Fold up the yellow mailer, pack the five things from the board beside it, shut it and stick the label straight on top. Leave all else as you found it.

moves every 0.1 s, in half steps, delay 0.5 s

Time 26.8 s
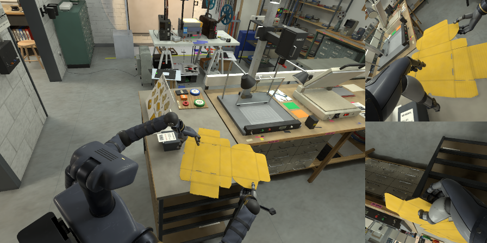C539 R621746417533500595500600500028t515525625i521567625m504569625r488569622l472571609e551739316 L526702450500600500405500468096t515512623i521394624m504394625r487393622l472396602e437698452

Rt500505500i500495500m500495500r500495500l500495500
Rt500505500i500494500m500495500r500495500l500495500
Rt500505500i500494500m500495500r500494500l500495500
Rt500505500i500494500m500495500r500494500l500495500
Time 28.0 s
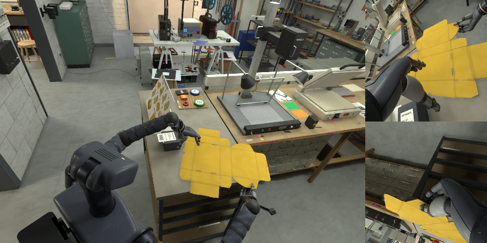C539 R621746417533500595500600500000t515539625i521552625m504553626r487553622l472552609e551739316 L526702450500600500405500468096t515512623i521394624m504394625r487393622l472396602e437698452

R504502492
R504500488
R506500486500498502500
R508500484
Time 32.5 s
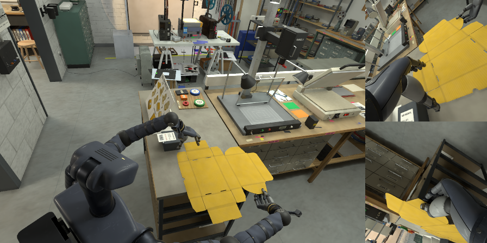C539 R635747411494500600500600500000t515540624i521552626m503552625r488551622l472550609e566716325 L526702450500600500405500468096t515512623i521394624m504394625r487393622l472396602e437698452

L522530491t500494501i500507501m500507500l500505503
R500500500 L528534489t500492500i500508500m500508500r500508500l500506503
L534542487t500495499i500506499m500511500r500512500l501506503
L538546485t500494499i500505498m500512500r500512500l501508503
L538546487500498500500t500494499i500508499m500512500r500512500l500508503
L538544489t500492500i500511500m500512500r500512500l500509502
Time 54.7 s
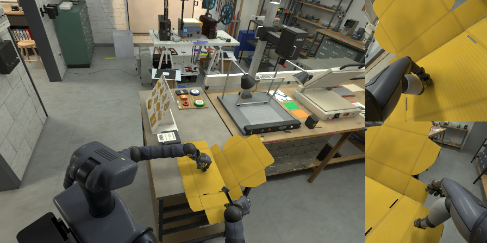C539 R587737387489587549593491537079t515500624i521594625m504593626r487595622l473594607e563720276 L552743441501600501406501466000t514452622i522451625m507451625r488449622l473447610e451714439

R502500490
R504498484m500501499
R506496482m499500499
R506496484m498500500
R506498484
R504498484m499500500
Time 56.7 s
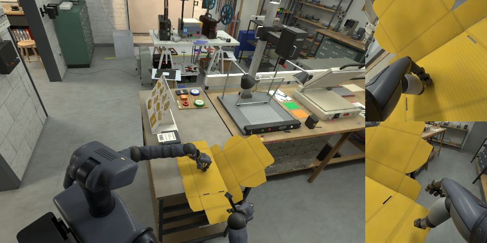C539 R590734379488586549592491537080t515500624i521594625m504594625r487595622l473594607e563713267 L552743441501600500406501466000t514452622i522451625m507451625r488449622l473447610e451714438

R538488513511512528500t500502500i500498500r500498500
R536490517513512530500t500506500i500497500l500501500
R536490515513512530500t499502500m500498500r500498500l500501500
R536492515513512530500t500506500i500497500m500498500
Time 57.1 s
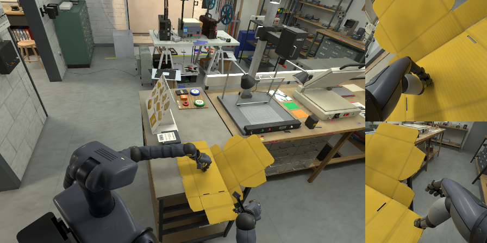C539 R597726376484584552594496535079t515500624i521594625m504594625r488594622l473594608e565708266 L552743441501600500406501466000t514452622i522451625m507451625r488449622l473447610e451714438

R536492517513514530500t499500500i501500500m500499500r500498500l500498501
R536492517511514530500t500499500i500499500m500498500
R534492517511512530500t500499500i500498500m500498500r500498500
R534494517513512528500m500498500
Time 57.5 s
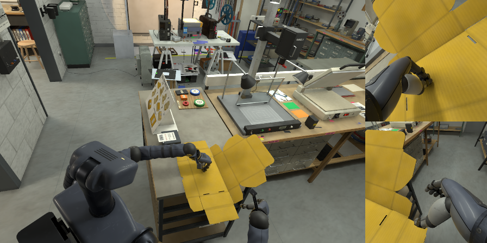C539 R604723379473576559595512528073t516504624i521592625m504592625r488592622l472593608e567711272 L552743441501600500406501466000t514452621i522451625m507451625r488449622l473447610e451714438

R534494517513514528500t500501500i499500500m500499500r500498500l500498501
R534492517513514530500t500506500i500498500m500499500
R532492519513512530500t500502500m500498500r500498500
R532492519513512530500t500507500i500496500m500497500l500499500
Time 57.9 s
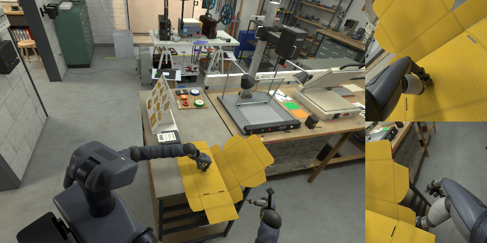C539 R611721383463563569593531521070t515505624i521590625m504590625r488590622l472592608e568713280 L552743441501600500406501466000t514452621i522451625m507451625r488449622l473447610e451714438

R532492517511514530500t500499500i500498500r500498500l500498500
R534492517511514530500t500499500l500499500
R534492519513512530500t500499500r500498500l500499500
R530492519513512530500i500499500m500498500
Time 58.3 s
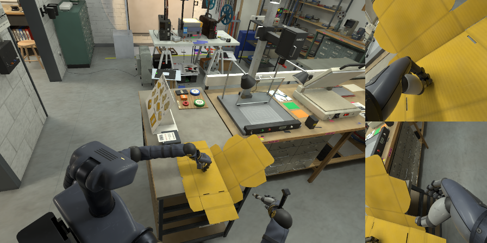C539 R618718387458547578585549517065t515508624i521588625m504589625r488588622l472590609e569714288 L552743441501600500406501466000t514452621i522451625m507451625r488449622l473447610e451714438

R527494523511512526500t500504500i500496500m500496500r500496500l500496500
R513498534506508518500t500505500i500495500m500495500r500495500l500495500
R497502546504506512500t500505500i500495500m500495500r500495500l500495500
R485506550t500504500i500495500m500495500r500495500l500495500
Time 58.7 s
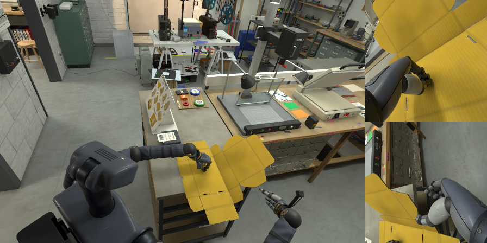C539 R625716391457530585574566514062t515509624i521585625m504586625r488586622l473588609e571713297 L552743441501600501406501466000t514452621i522451625m507451625r488449622l473447610e451714438

R479508548t500504500i500495500m500495500r500495500l500495500
R481508540t500504500i500495500m500495500r500495500l500495500
R487506530t500504500i500495500m500495500r500495500l500496500
R494504516t500504500
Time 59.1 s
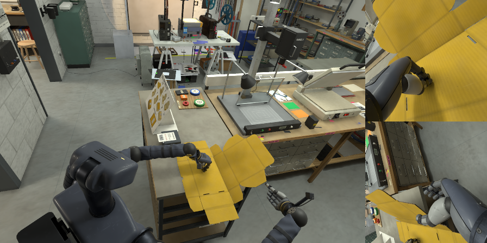C539 R629714398459517590562577515054t515513624i521581625m504582625r488582622l473583609e571712306 L552743441501600501406501466000t514452621i522451625m507451625r488449622l473447610e451714438

R500502506m500499500
Rt501514497i500492498m500496499
R500502500t500504500i500496500m500495500r500496500l500495500
Rt499502500i500496500r500495500
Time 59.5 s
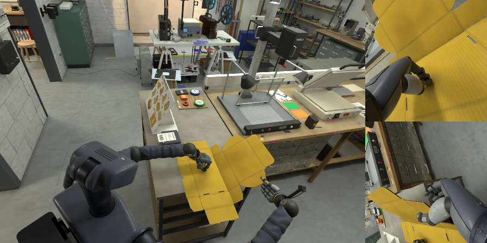C539 R625716407459515590561578514043t515517624i521575625m504575625r488575622l473577609e570714310 L552743441501600500406501466000t514452621i522451625m507451625r488449622l473447610e451714438

Rt499500501i500498501m500496500r500495500l500495500
Ri500496500m500495500r500495500l499495500
Rt500503500i500496500m500495500r500495500l499495500
Rt500503500i500495500m500496500r500495500l500495500
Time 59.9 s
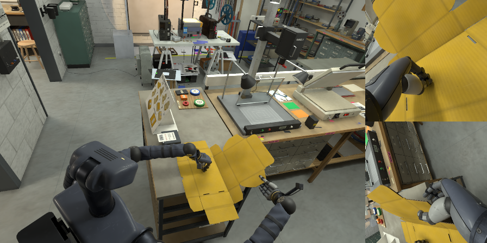C539 R625716409460516590562577514028t516527623i521568624m504571625r488573622l473575609e570714311 L552743441501600500406501466000t514452621i522451625m507451625r488449622l473447610e451714438

Rt500503500i500496500m500495500r500495500l500495500
Rt500503500i500495500m500495500r500495500l500495500
Rt500503500i500495500m500495500r500495500l500495500
Rt500504500i500495500m500495500r500495500l500495500
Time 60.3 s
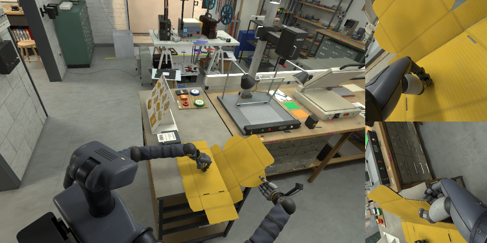C539 R625716409460515590562577514022t515528624i521564625m504564625r488565622l472567609e570714311 L552743441501600500406501466000t514452621i522451625m507451625r488449622l473447610e451714438

Rt500504500i500495500m500495500r500495500l500495500
Rt500504500i500495500m500495500r500495500l500495500
Rt500504500i500495500m500495500r500495500l500495500
Rt500504500l500497500
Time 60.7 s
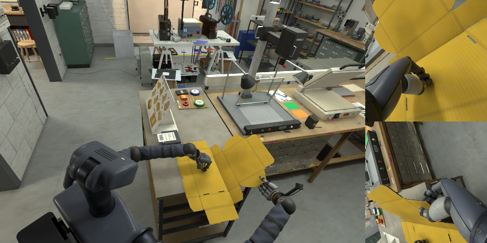C539 R625716409460516590562577514014t515531624i521559625m504559625r488559622l472561609e570714311 L552743441501600500406501466000t514452621i522451625m507451625r488449622l473447610e451714438

Rt500501500m500499500l500498500
Rt502517493i499490496m500496497r500495499l500496500
Rt504533484i498482491m501491495
Rt506542475i498477487m501488493r501493497
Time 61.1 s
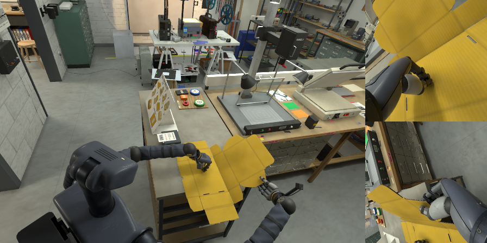C539 R625716409460516590562577514003t515535624i521553626m504553625r488553622l472555609e570714311 L552743441501600500406501466000t514452621i522451625m507451625r488449622l473447610e451714438

Rt506540476r502492496l501497499
R500498500t506541476i497477488m499488494
R496494498502500496500
R492488498502500492500r501494497
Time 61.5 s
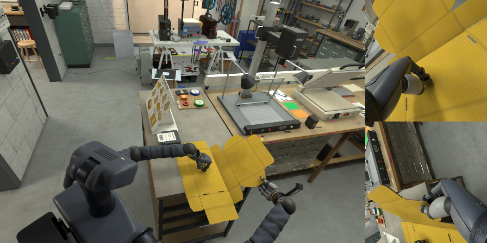C539 R625716409460516590562577514000t515537624i521550625m504551625r487550622l472551610e570714311 L552743441501600500406501466000t514452621i522451625m507451625r488449622l473447610e451714438

R486482496504500488500t505541475i498477487m497488493
R480478496504500484500
R476476495504500482500
R472476495506500480500m502490494r501494497l502499500
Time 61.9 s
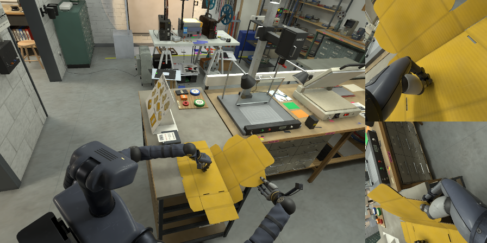C539 R624716409460516590562577514000t516538624i521550625m508550625r488549622l472549609e570714310 L552743441501600500406501466000t514452621i522451625m507451625r488449622l473447610e451714438

R470478495505500478500e497508464
R468478493506498480500
R466478495506498480500
R466480495506500480500m499489493l500499499
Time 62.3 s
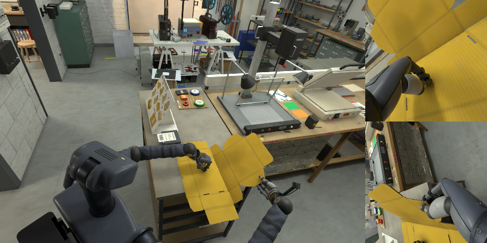C539 R621712408462518591570569516000t515538624i521550625m502550625r488549622l472548609e569717305 L552743441501600500406501466000t514452621i522451625m507451625r488449622l473447610e451714438

R466482495503500478500
R466484495503498478500
R466486493506498480500
R464488493506500480500
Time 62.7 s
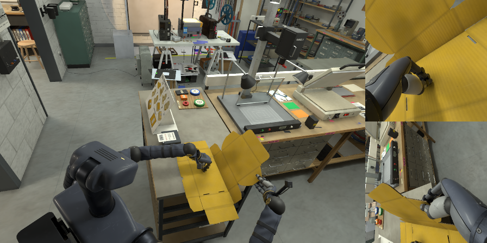C539 R615707406465520591581556519000t516538624i521550625m506550625r488549622l473548609e568719297 L552743440501600500406501466000t514452621i522451625m507451625r488449622l473447610e451714438

R462490493505500478500
R464490493505500478500
R464492493504500480500
R466494493504500480500
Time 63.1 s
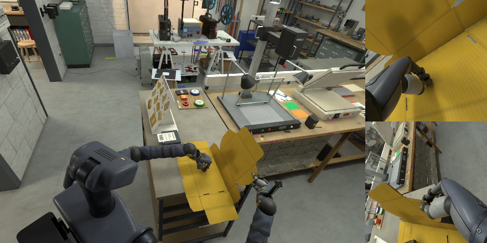C539 R607702405468523592589540521000t516539624i521550625m507550624r488549622l473548609e567721291 L552743440501600500406501466000t514452621i522451625m507451625r488449622l473447610e451714438

R464496493506498480500
R464498493506498480500
R466502493504500480500
R470502495504500482500r501493496
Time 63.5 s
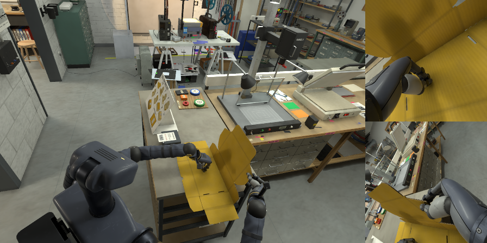C539 R599699402473524593595522522000t516539624i521550625m507550624r488549622l473548609e564723286 L552743440501600500406501466000t514452621i522451625m507451625r488449622l473447610e451714438

R476504495502500486500
R482504496502500492500
R490504498500500496500
hold
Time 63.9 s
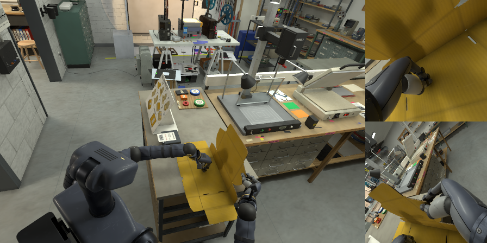C539 R592698401476524594597507523000t516539624i521550625m507550624r488549622l473548609e561726282 L552743440501600500406501466000t514452621i522451625m507451625r488449622l473447610e451714438

hold
hold
L494494500
L488478500
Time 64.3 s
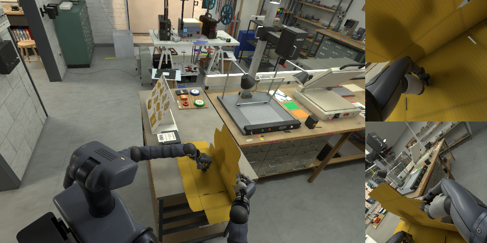C539 R587698400479524595597496523000t516538624i521550625m507550624r487549621l473548609e559729280 L552743440501600500406501466000t514452621i522451625m507450625r488449622l473447610e451714438

R502504502 L480460500
L470454501
R500504504 L452460503
L438470505500498500500e453494529
Re502496498 L428478506
